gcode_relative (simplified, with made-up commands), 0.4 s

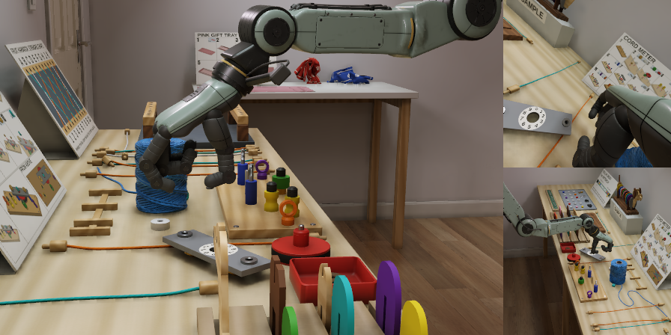R 675 292 77, -1 0 -100, 94 35 -1, 25, tips 22 26 128, 22 87 130, 8 53 89, -13 48 80. Camera 514 1228 318, 7 -97 -21, -100 -8 1

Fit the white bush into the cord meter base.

G91 G1 X40.7 Y-44.6 Z-10.6 A0.1 B0.1 C-6.1 S25.5
